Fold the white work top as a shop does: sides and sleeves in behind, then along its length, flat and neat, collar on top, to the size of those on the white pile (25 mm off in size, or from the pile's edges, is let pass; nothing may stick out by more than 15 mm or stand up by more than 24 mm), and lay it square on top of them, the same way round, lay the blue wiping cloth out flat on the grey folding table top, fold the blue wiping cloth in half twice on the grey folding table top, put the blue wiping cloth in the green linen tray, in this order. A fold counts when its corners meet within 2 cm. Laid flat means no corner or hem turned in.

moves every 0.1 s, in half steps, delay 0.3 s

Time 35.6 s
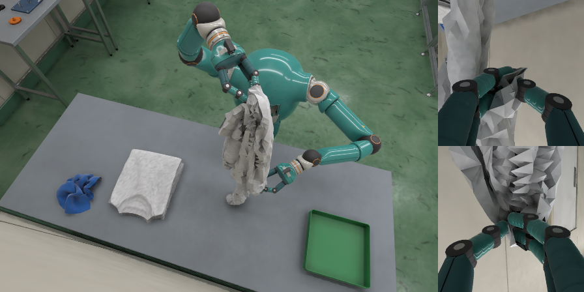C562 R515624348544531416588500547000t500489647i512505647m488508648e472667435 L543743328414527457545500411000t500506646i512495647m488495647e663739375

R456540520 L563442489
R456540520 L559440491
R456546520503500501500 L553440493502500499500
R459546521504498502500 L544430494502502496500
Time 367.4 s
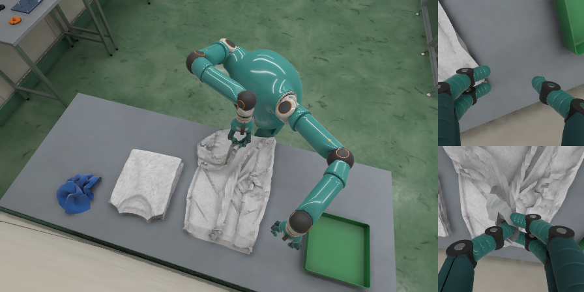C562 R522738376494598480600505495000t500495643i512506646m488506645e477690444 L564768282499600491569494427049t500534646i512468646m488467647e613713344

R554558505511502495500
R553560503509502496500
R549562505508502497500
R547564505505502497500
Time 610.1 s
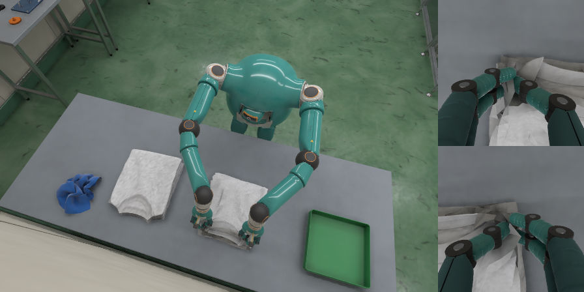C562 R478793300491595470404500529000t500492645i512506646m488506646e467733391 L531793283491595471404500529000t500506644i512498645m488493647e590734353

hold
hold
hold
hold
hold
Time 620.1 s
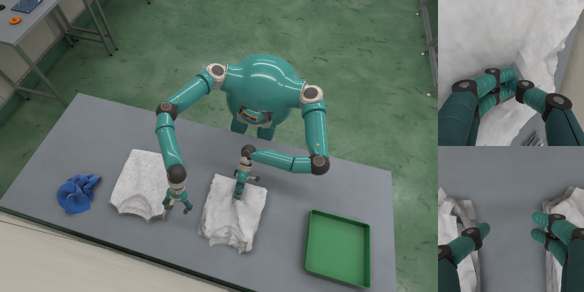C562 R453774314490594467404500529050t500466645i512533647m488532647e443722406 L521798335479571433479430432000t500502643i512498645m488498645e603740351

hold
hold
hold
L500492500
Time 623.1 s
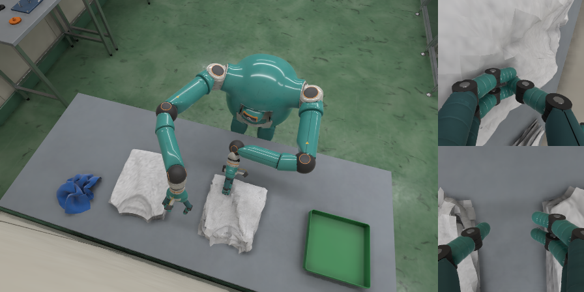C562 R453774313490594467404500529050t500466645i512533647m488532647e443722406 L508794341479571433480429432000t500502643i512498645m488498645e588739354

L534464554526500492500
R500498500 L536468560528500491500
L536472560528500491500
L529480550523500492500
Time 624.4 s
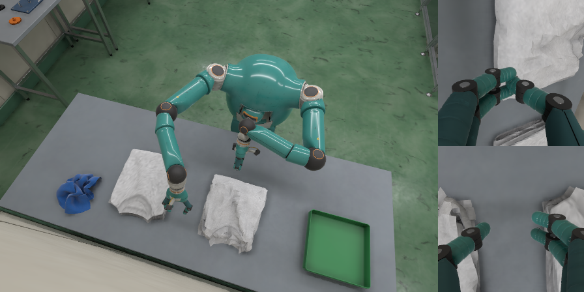C562 R453774314490594467404500529050t500466645i512533647m488532647e442722406 L521776364487590459473457414000t500502643i512498645m488498645e594728352

R557528474490500482500i500504500m500504500 L452522501514500495500t500508502i500493501m500493501
R563532472489500481500t500495500i500505500m500505500 L448526499516500494500t500513501i500487501m500488501
R560532471490500482500 L447528497514500495500t500505501i500495501m500495501
R560538474494500487500t500496500i500504500m500504500 L446528495511500498500t500512500i500488500m500488500
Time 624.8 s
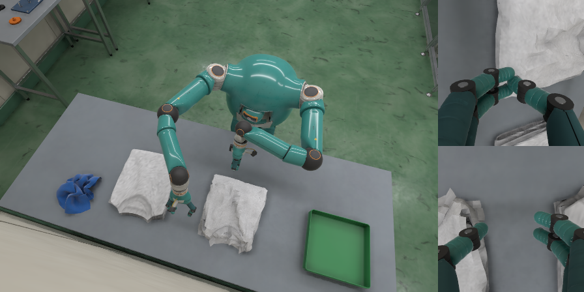C562 R459776311495593465405506529057t500462645i512536647m488536647e444724404 L517778364488593464473462411000t500506644i512494645m488494645e590730353

R556542476496500491500t500498500i500502500 L445528494506500498500t500517500i500483500m500483500
R547538483 L452526494t500517500i500483500m500483500
R531528489 L465520495
R517516496 L482510498
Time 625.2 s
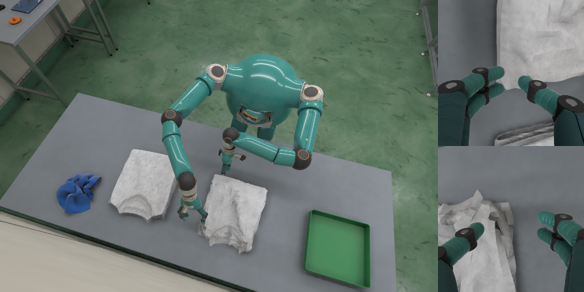C562 R472783305507591459406520528066t500458645i512541647m488541647e448730401 L505784364492596474472472408019t500519646i512483647m488483646e581733355

Lt500501500
L500500500
R500500500
R500502500 L500502500
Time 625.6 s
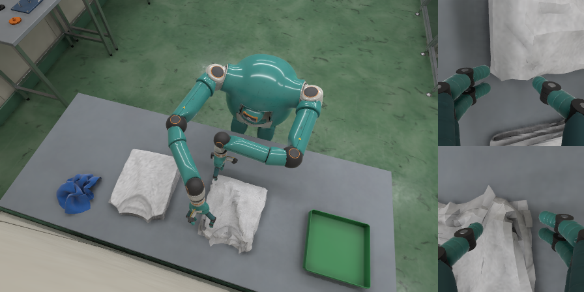C562 R480790302509590458407522528068t500457645i512542647m488542647e452734398 L498788362493596475472474408052t500535646i512467647m488467646e574735358

R500508500 L501510502
R500516500501500502500 L501518502t500501500i500499500m500499500
R501528502 L501530502503500501500
R501534502499500503500 L503540501504500499500
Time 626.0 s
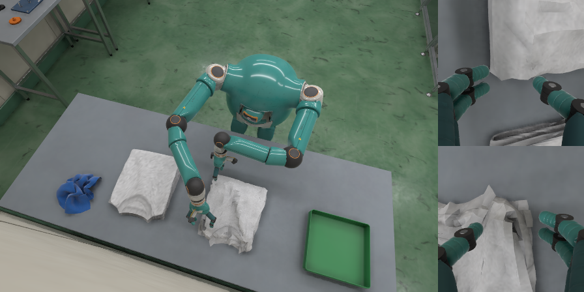C562 R480790302509590458407522528068t500457645i512542647m488542647e452734398 L498789362492596474472473408052t500535646i512466647m488466646e574736358

R500538500501500504500 L503544501
R500536500 L503542501502500499500
R501532502501500502500 L503534501
R501522502 L501524502503500501500
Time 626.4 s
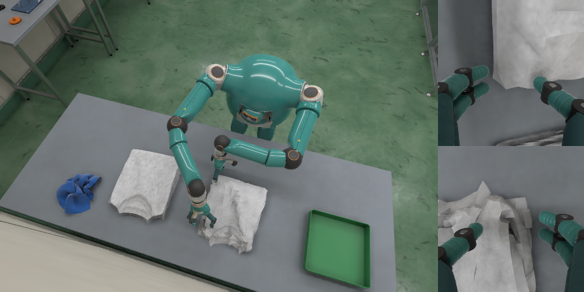C562 R480796303507591458406520528068t500457645i512542647m488542647e452736398 L498796363492597476472475407054t500536646i512465647m488465646e575739358

R500510500 L501514502
hold
R500504500
hold
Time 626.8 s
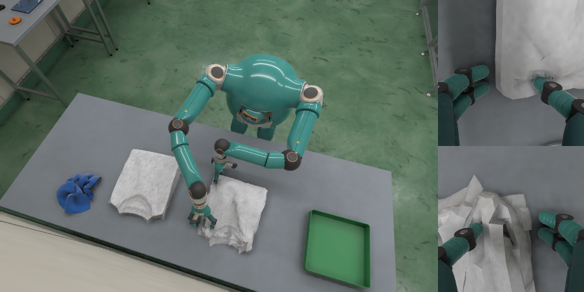C562 R480802303506591459406519528068t500457645i512542647m488542647e454739397 L498802363493597478472477407054t500536646i512465647m488465646e575743358

Rm500500499
R497504499t500506500i500496500m500496500
R494504502t500512499i500491499m500491499
R491504504499500498500t500518497i500486498m500486499
R488502503t500517497i500486498m500486498
R489502502500500500500t500516496i500486498m500485498
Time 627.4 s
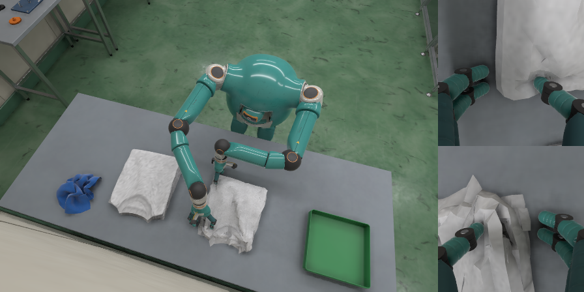C562 R480802303506591459406518528063t500460645i512540647m488540646e454740397 L499803363492597478472477407054t500537646i512465647m488465646e575744358

R494502502501500504500t500495502i500501501m500501501 Lt500500499
R496504501502500511500t500489504i500505502m500505502
R498502501505500514500t500487504m500506502
R500504500505500511500t500495501i500502501
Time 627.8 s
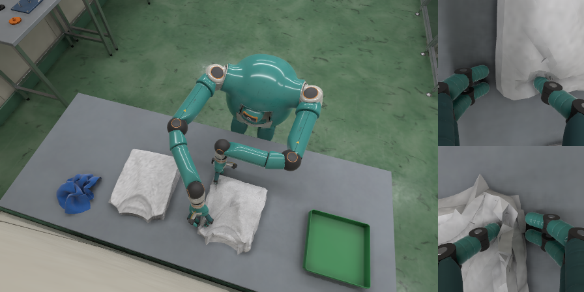C562 R478803303506591459406519528027t500479642i512523644m488523644e452740398 L499802363492597478472477407054t500537646i512465647m488465646e575744358

R500504500503500508500t500499500m500502501
Rt500502500m500502501 Lt500499501
Rt500502500m500503501
hold
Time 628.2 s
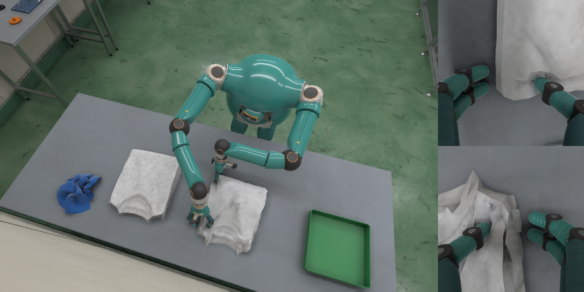C562 R477803304498592461405510528045t500467646i512529647m488528646e455739397 L499802363492597478472477407054t500537645i512465647m488465646e575744358

Rm500504501
Rt500502500m500501501 Lt500497500i500502500m500503500
R502504499t500506499i500496500m500497500 L498500497t500494499i500505500m500504500
R503504498t500511497i500492498m500493498 L498502494t500497500i500503500m500503500
R506504498499500498500t500518495i500486497m500486497 L498502494497500499500t500496500i500503500m500503500
R506504498499500496500t500518494i500486496m500486496 L498502494496500501500t500489498i500508499m500508499
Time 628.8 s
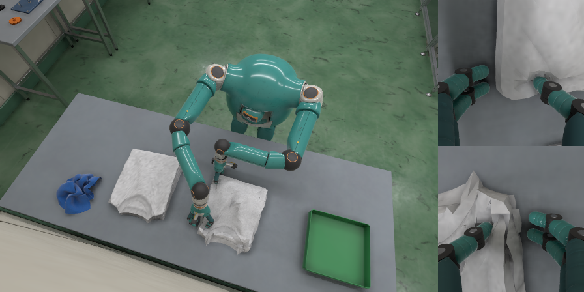C562 R477803304497592461405509529042t500469646i512529647m488528646e455739396 L499802363492597478472477407052t500535646i512466647m488466646e575744358

R503500498t500514495i500488497m500488497 L498502497494500502500t500495500i500505500m500505500
R503500498t500492504i500505503m500505503 L499502496494500502500t500496500i500505500m500504500
R506500498499500498500t500493504i500504503m500504503 L499502496494500502500t500498501i500504501m500504501
R506500498t500498502i500501501m500501501 L498502494492500503500t500492498i500506499m500506499
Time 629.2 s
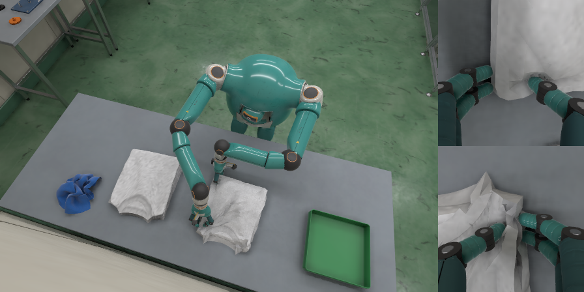C562 R478804303499592461405511529011t500487641i512515643m488515643e455739396 L498803362492597476472475407038t500527645i512472646m488472646e575744358

R506502498499500498500 L498502494492500503500t500482494i500513496m500513496
Rt500503499m500497499 L499502496492500503500t500476491i500518494m500518494
R503502498498500497500t500504499i500497499m500497499 L498500497492500503500i500516495m500515495
R505500497499500496500t500504499i500497499m500496499 L498500497492500503500t500487495i500512497m500512497
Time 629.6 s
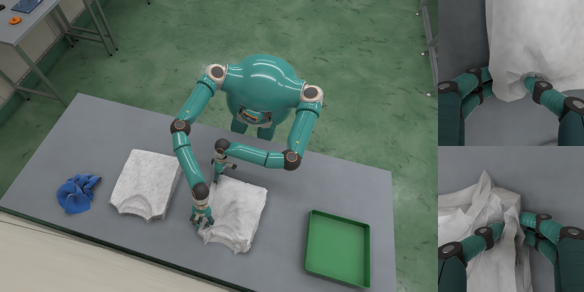C562 R479803303499592461405512529016t500484644i512517645m488517645e456739396 L498803361491595471472469409027t500522644i512478646m488478646e575743358

R503500498499500496500t500505499i500496499m500495499 L498502497491500504500t500488495i500511497m500511497e498492501
R506500498499500496500t500504499i500496499m500495499 L501504497491500504500m500511497
R503500498499500496500t500504499i500496500m500495500 L501502497489500502500t500486494i500511496m500511496
R503504498499500496500t500504498i500496499m500495499 L501504497491500501500i500511496m500512496
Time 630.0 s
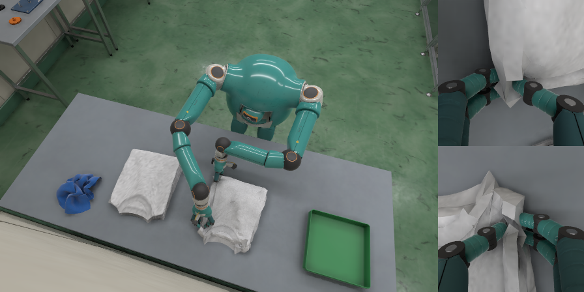C562 R480803303502592460405514528010t500488643i512514644m488515645e456740396 L497803360489593465473463411004t500510641i512489643m488488644e575743358

R503502498497500495500t500505499i500496500m500495499 L498502497491500504500
R504502499t500506498i500496499m500495498 L498504497491500504500t500485493i500512496
R504500499499500498500t500506498i500495499m500494498 L499502496m500513495
R503500498501500497500t500507497i500494498m500493498 L499500496497500499500
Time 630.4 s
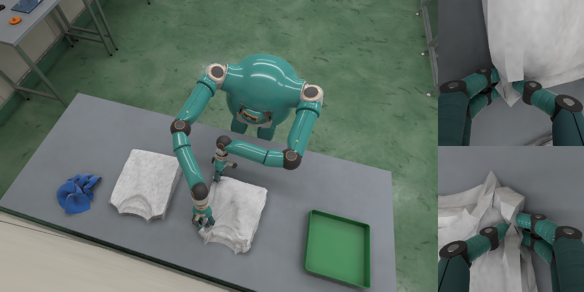C562 R481804302505591460406517528004t500490642i512511644m488512645e456740396 L497803359487590458474456414003t500510642i512489644m488489644e575742359

Lt500484492i500513495
Rt500508497i500494498m500493498
Rt500509497m500492498
Rt500509496i500493498m500492497
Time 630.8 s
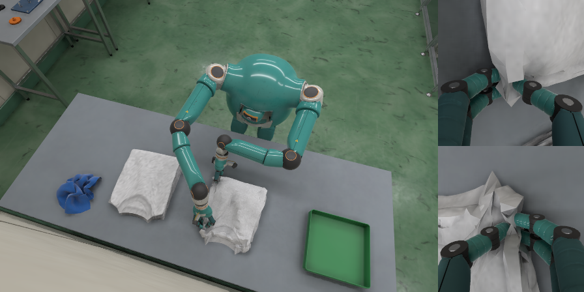C562 R482803302507591459406520528002t500491643i512509644m488511645e455740397 L497803359486588455474452416003t500510642i512490644m488489645e575742359

R500500500t500510495i500492497m500491496
R500494500499500498500t500511495m500490496 L500496500499500498500
R497488499497500495500i500491497 L498490501497500495500
R494480499497500492500t500512494m500489496 L497482502493500493500
R493474500498500489500i500491496 L495474503491500490500
R494470502497500488500t500513494i500491496 L496472505489500488500t500483492
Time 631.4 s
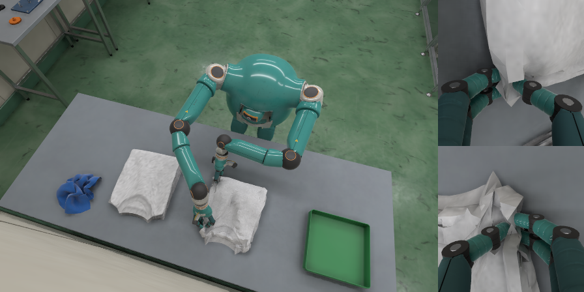C562 R482802302508591458406521528002t500491643i512509645m488510645e455740397 L497802359487588454474452416003t500510643i512490644m488489645e574742359

R494472502495500486500t500514494i500490496m500488495 L496470505491500487500m500513495
R493472500495500486500t500514493 L495472503492500488500
R494472499497500488500t500515493i500489496m500487495 L497472502491500490500i500514494m500514494
R496478501496500491500t500515492i500489495 L497478502493500490500t500483491
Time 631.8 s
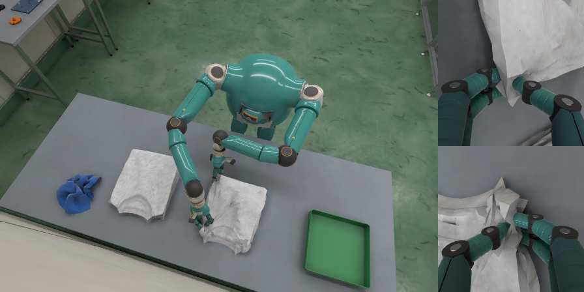C562 R481797302515589456408529528001t500491643i512508645m488510646e451739399 L497797359493585448470449420003t500509643i512490645m488489645e569738361

R498484501498500494500t500516492i500488495m500486494 L497482502494500492500
R498492501
R499496498499500498500t500517491m500485493
Ri500487494
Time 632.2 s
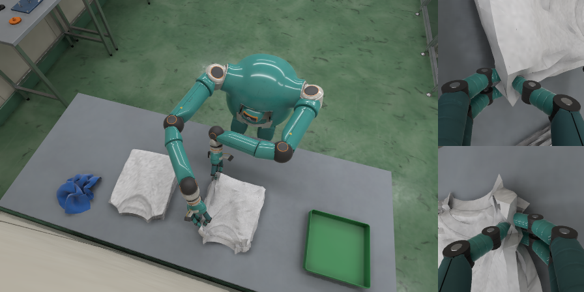C562 R480792302522586454411537527001t500491644i512508645m488510646e448738401 L496791359500583444466447422003t500509643i512490645m488490645e565734363

Rt500518491
Rt500518490m500484493
Rt500519490
Ri500486494
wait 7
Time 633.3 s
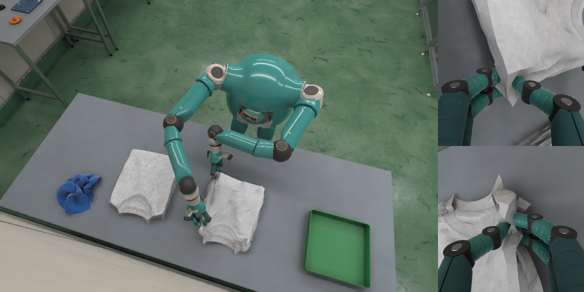C562 R480791302523586454411538527001t500491644i512508645m488510646e447738401 L496791360501582443465447423003t500509643i512490645m488490645e563733364

hold
R497494502 L497494502499500498500
R492488503501500497500 L492488503498500497500
R488482503498500494500 L487482506498500494500
R488478503498500494500 L486478507499500491500e473470518
R486476505498500494500 L484474508496500491500e470458523
R485474503497500492500 L483474507496500491500
R486472505497500492500 L483474507496500491500m500514494e472466526
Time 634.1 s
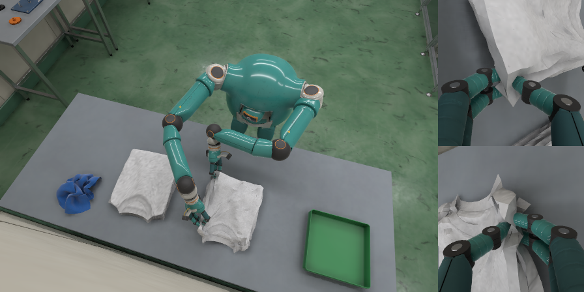C562 R479789303524585453412540527001t500491644i512508645m488510646e446738402 L494789360503582442464447423003t500509643i512490645m488490645e561731365

R486476505498500494500e488488511 L486476507497500492500i500515494e475462527
R488480503498500494500 L487480506497500492500
R491484501 L491486504
R496496501m500483493 L495496503501500497500t500482491
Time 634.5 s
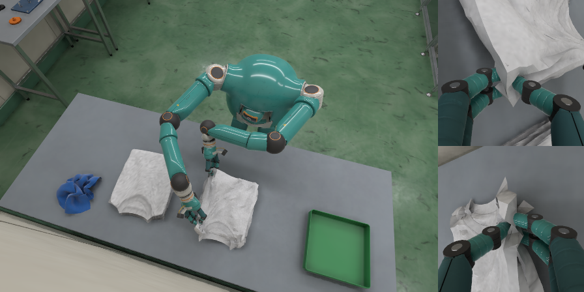C562 R476783303528583452414544526001t500491644i512508645m488510646e443737404 L491783361508580441460448424003t500509643i512489645m488490645e555724370

Lm500514494
hold
Ri500486493m500483492
hold
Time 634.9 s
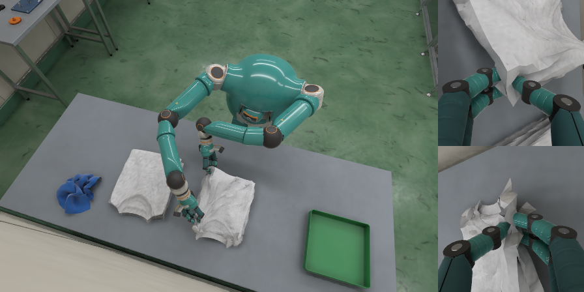C562 R474780304531582451415547526001t500491644i512508645m488510646e442735405 L489780362511579440458449425003t500509643i512490645m488490645e552720374

Li500516493m500515494
B500498500
B499493500
Lt500481490 B498485500
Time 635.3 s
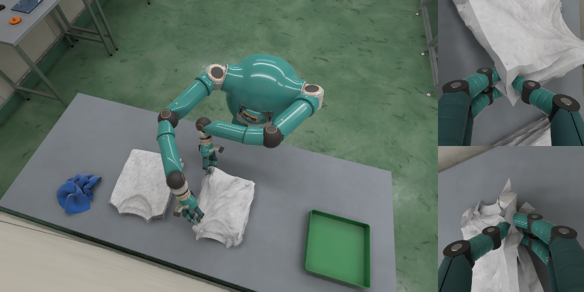C562 R474780304531582451415547526001t500491644i512508645m488510646e442735405 L489780362511579440458449425002t500509644i512489646m488490645e552720374

B498477500
B498472501
B497469501
B497470501
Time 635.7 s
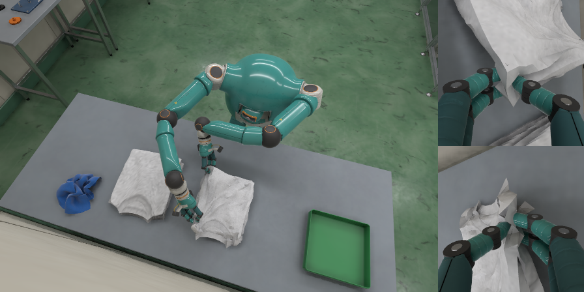C562 R472780305530582452415547526001t500491644i512508645m488510646e439735407 L487780363511579440458449425002t500509644i512490646m488490645e549720375

B498474500
B498481500
B499489500
hold
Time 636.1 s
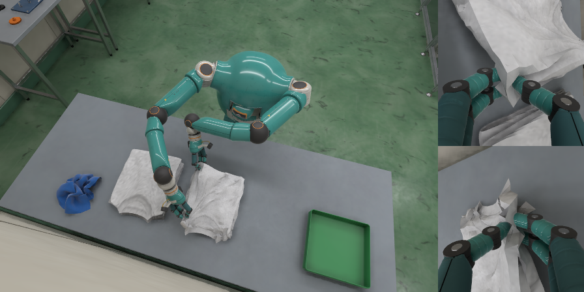C562 R460780310531582451415547525001t500491644i512508645m488510646e427735411 L474780368511579440458449425002t500509644i512490646m488490645e537720380

hold
hold
hold
hold
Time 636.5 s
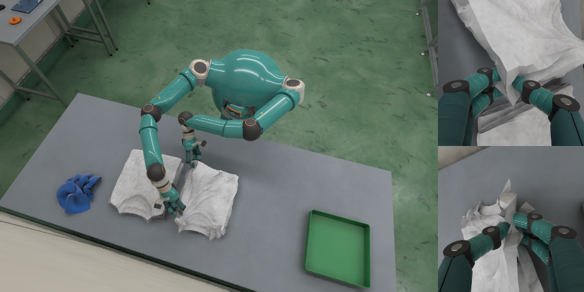C562 R454780312531582451415547525001t500491644i512508645m488510646e422735413 L469780370511579440458449425002t500509644i512490646m488490645e532720382

hold
hold
hold
hold
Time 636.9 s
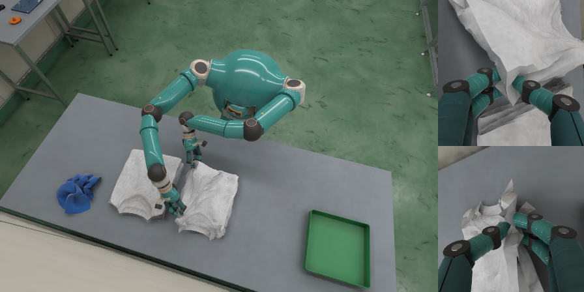C562 R455780312531582451415547525001t500491644i512508645m488510646e422735413 L469780370511579440458449425002t500509644i512490646m488490645e532720382

hold
B500498500
B500492500
B500485500
B500479500
B500474500
B500470500
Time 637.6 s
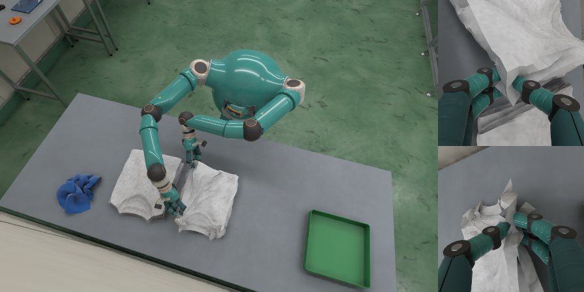C562 R454780312531582452415547525001t500491644i512508645m488510646e421735414 L469780370511579440459449425002t500509644i512490646m488490645e531720382

B500467501
B500465501
B500465500
B499467500
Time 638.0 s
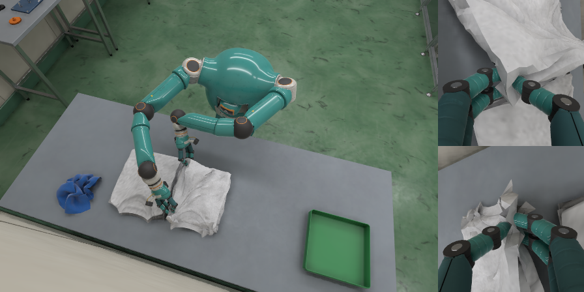C562 R443780315531582451415547525001t500491644i512508645m488510646e411735417 L458780374511579440458449425002t500509644i512490646m488490645e521720385

B499469500
B500473501
B500478500
B500484500
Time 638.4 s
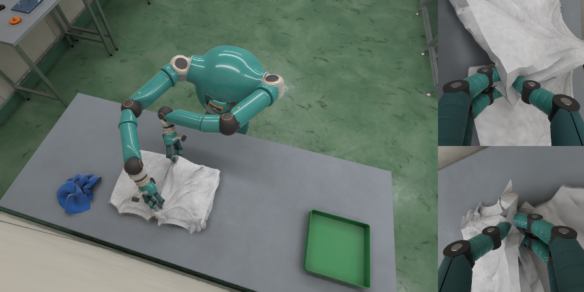C562 R429780319531582451415547525001t500491644i512508645m488510646e397735421 L444780378511579440458449425002t500509644i512490646m488490645e507720390

B500491500
hold
hold
hold
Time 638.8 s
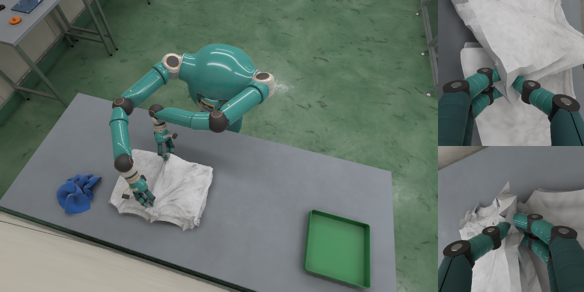C562 R419780322531582451415547525000t500491644i512508645m488510646e387735424 L434780381512579440459449425002t500509644i512490646m488490645e497720393

hold
hold
hold
hold
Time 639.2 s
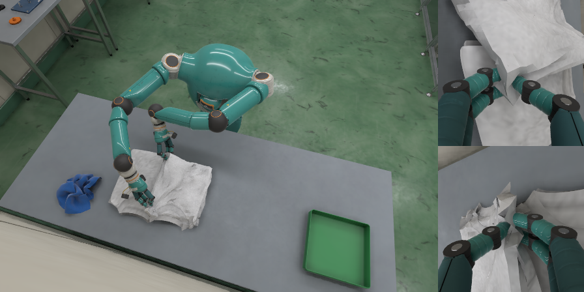C562 R420780322531582452415547525000t500491644i512508645m488510646e387735424 L434780381511579440459449425002t500509644i512490646m488490645e497720393

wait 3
B500496500
B500489500
B500482500
B501476499
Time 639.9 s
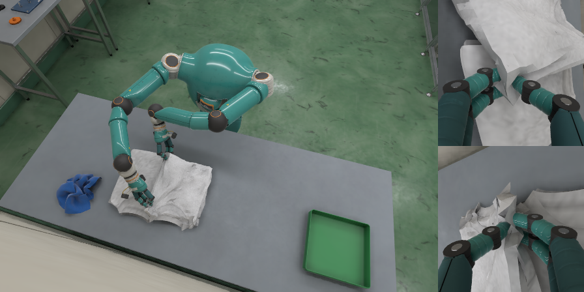C562 R419780322531582452415547525000t500491644i512508645m488510646e387735424 L434780381511579440459449425002t500509644i512490646m488490645e497720393

B501471499
B500468499
B500466499
B501466499
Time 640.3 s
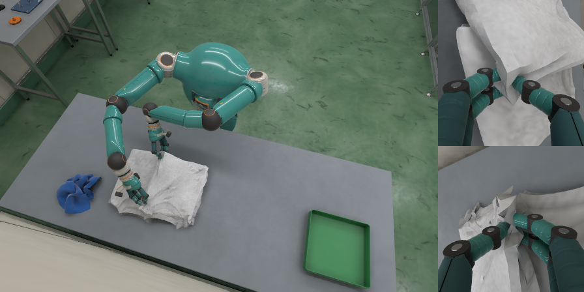C562 R411780325531582451415547525000t500491644i512508645m488510646e380735426 L426780383511579440459449425002t500509644i512490646m488490645e490720395

B501466499
B500468499
B500471500
B500475500
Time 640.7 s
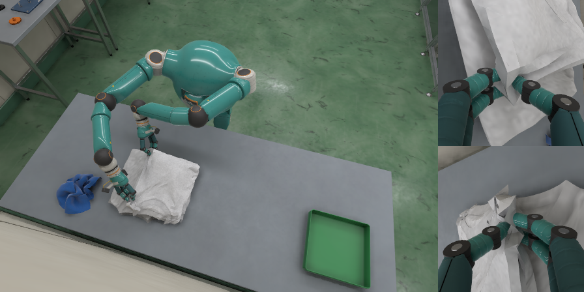C562 R396780329531582451415547526000t500491644i512508645m488510646e366735430 L411780388511579440458449425002t500509644i512490646m488490645e476720399

B501480499
B501487499
B500494500
hold
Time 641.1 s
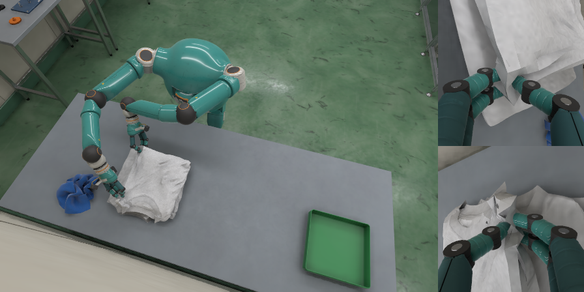C562 R385780333531582451416547526000t500491644i512508645m488510646e354735434 L400780391511579440458449425002t500509644i512490646m488490645e464720402

hold
hold
hold
hold
